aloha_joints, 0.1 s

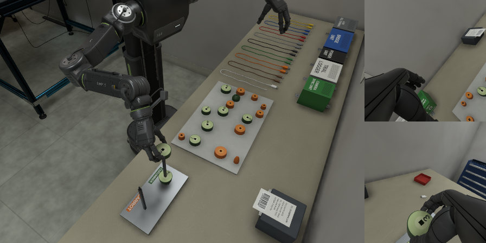R joints 59 71 -47 89 54 -67 79, 599 -482 205, 36 27 -89, 59 -81 -1, 45, tips 13 7 105, 20 65 105, 6 65 105, -8 35 47, -18 35 43. L joints 133 31 -112 93 95 -71 60, 565 107 371, 0 0 -100, -100 0 0, 81, tips 13 10 103, 18 -89 104, 3 -90 105, -11 -90 102, -24 -88 86. Torso joints 732. Base. Camera 951 -752 828, -47 47 -75, 71 70 0
[2.329, 0.540, -1.959, 1.618, 1.655, -1.239, 1.045, 1.00, 0.013, 0.010, 0.103, 0.018, -0.089, 0.104, 0.003, -0.090, 0.105, -0.011, -0.090, 0.102, -0.024, -0.088, 0.086, 1.029, 1.245, -0.818, 1.558, 0.936, -1.168, 1.375, 0.55, 0.013, 0.007, 0.105, 0.020, 0.065, 0.105, 0.006, 0.065, 0.105, -0.008, 0.035, 0.047, -0.018, 0.035, 0.043, 0.732, 0.000, 0.000, 0.000]

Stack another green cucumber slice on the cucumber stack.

[2.330, 0.540, -1.959, 1.619, 1.656, -1.239, 1.046, 1.00, 0.013, 0.010, 0.103, 0.018, -0.089, 0.104, 0.003, -0.090, 0.105, -0.011, -0.090, 0.102, -0.024, -0.088, 0.086, 1.015, 1.239, -0.825, 1.547, 0.932, -1.155, 1.370, 0.37, 0.013, 0.021, 0.104, 0.020, 0.057, 0.104, 0.005, 0.058, 0.103, -0.009, 0.035, 0.047, -0.018, 0.035, 0.043, 0.732, 0.000, 0.000, 0.000]
